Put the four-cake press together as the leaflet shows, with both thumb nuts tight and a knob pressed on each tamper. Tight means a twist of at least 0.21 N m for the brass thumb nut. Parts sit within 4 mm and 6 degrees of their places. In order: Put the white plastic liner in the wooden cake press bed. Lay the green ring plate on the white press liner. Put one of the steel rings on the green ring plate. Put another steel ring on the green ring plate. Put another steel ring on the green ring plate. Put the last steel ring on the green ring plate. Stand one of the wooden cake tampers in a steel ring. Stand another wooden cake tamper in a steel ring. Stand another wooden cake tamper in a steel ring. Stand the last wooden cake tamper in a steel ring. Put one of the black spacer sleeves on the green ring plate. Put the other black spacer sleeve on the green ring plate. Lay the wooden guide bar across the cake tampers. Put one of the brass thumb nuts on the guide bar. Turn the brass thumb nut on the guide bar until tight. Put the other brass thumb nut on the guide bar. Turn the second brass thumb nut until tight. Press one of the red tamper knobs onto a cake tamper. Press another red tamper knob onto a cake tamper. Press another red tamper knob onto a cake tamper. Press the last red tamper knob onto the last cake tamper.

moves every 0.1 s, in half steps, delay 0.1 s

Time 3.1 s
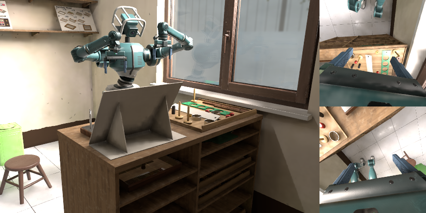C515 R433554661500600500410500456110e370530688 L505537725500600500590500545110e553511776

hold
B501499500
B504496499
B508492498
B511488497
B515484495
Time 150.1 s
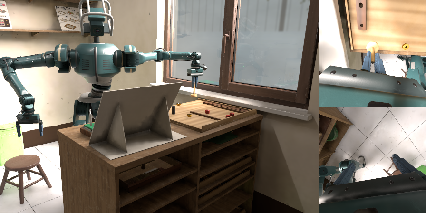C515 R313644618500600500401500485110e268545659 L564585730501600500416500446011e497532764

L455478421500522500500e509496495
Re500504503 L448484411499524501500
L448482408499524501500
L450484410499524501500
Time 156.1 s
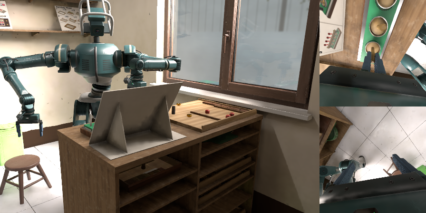C515 R313644618500600500401500485110e268545659 L471591604500600500430500571011e522539659

L500500500500500500517
hold
hold
hold
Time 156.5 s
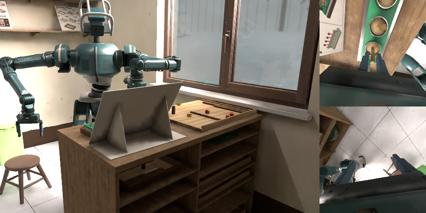C515 R313644618500600500401500485110e268545659 L471591604500600500430500571025e522539659

hold
hold
L500488500
L500472500500500500503
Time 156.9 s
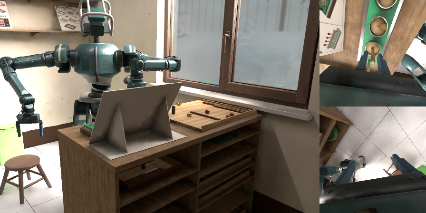C515 R313644618500600500401500485110e268545659 L471591604500600500430500571028e522539659

L500456497
L503448497500500500505e499474496
L517446509
L535450525500496500500
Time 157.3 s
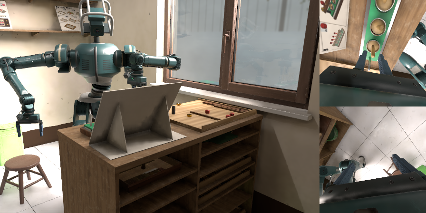C515 R313644618500600500401500485110e268545659 L472581604500600500430500571033e523534660

L556470541500494500500
L571490554501492499505
L578500561501492499500
L578500561500492500503
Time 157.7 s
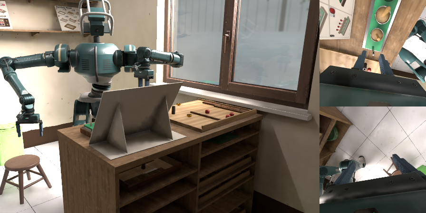C515 R313644618500600500401500485110e268545659 L482575612500600500427500569038e528534670

L575502561500492500500
L571510559500492500500
L561526552500492500500
L551544545501494499500
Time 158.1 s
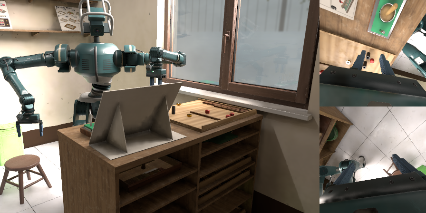C515 R313644618500600500401500485110e268545659 L498576625500600499423500564041e533534691

L543556536501496499500
L533560529500496500500
L526558525500496500500
L522552520
